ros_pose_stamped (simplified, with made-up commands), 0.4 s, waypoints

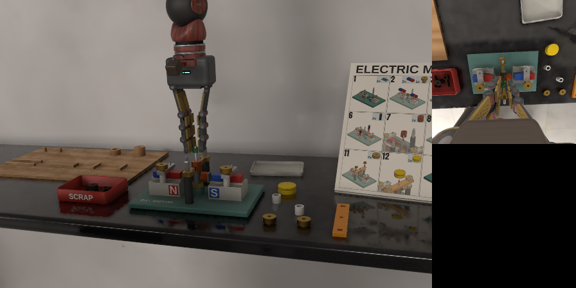R 440 -485 129, 0 0 -100, -28 -96 0, 14. Camera -516 -565 376, 97 4 -26, 3 -100 -5
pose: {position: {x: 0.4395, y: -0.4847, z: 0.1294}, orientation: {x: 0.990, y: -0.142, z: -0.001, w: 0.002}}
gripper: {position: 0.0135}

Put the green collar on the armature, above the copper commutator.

pose: {position: {x: 0.4397, y: -0.4844, z: 0.1185}, orientation: {x: 0.990, y: -0.142, z: 0.000, w: 0.002}}
gripper: {position: 0.0099}
